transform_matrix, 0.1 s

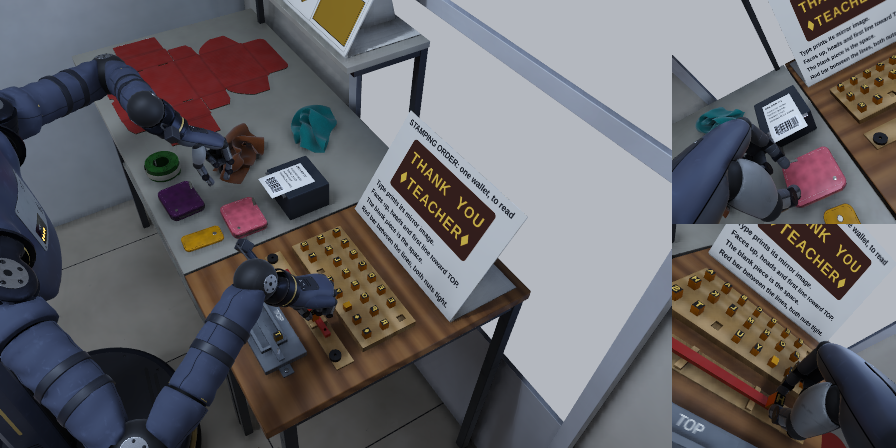R 568 -286 76, 5 1 -100, 99 13 5, 3, tips 15 34 124, 16 58 126, 7 45 64, -10 42 57, -22 42 51. L 483 92 142, 3 -24 -97, -99 -13 0, 11, tips 15 -28 124, 15 -65 125, 6 -44 74, -10 -40 66, -22 -39 59. Camera 346 -934 1061, 26 63 -73, 92 -38 0
right matrix: -0.129 0.991 0.047 0.568 0.992 0.129 0.005 -0.286 -0.001 0.048 -0.999 0.076; gripper: 0.003; thumb: 0.015 0.034 0.124; index: 0.016 0.058 0.126; middle: 0.007 0.045 0.064; ring: -0.010 0.042 0.057; little: -0.022 0.042 0.051
left matrix: 0.126 -0.992 0.031 0.483 -0.963 -0.130 -0.237 0.092 0.239 0.001 -0.971 0.142; gripper: 0.011; thumb: 0.015 -0.028 0.124; index: 0.015 -0.065 0.125; middle: 0.006 -0.044 0.074; ring: -0.010 -0.040 0.066; little: -0.022 -0.039 0.059

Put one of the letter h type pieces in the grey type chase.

right matrix: -0.131 0.991 0.038 0.518 0.991 0.131 0.010 -0.274 0.005 0.039 -0.999 0.074; gripper: 0.000; thumb: 0.016 0.046 0.121; index: 0.018 0.046 0.121; middle: 0.007 0.045 0.063; ring: -0.011 0.042 0.056; little: -0.021 0.041 0.052
left matrix: 0.127 -0.991 0.032 0.483 -0.963 -0.130 -0.236 0.092 0.239 0.000 -0.971 0.143; little: -0.021 -0.039 0.060
